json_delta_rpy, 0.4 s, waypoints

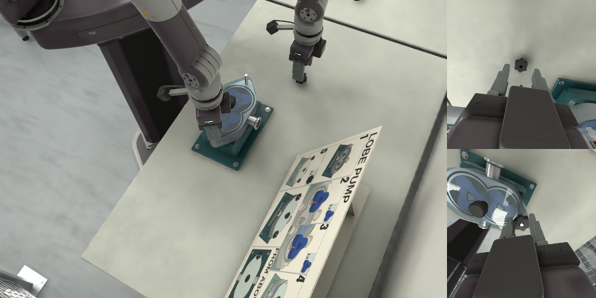R 371 78 135, -1 1 -100, 95 -31 -1, 32. L 254 376 57, 0 0 -100, 64 -77 0, 49. Base. Camera 852 -23 943, -46 11 -88, 38 92 -8

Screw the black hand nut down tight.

{"right": {"position": {"x": -0.7, "y": 0.1, "z": 0.6}, "rotation": {"roll": -0.1, "pitch": 0.1, "yaw": -8.5}, "grip": 0.29}, "left": {"position": {"x": -0.6, "y": 0.5, "z": 0.0}}, "base": {"forward": 0.1, "left": 0.1, "turn_left": 0.0}}
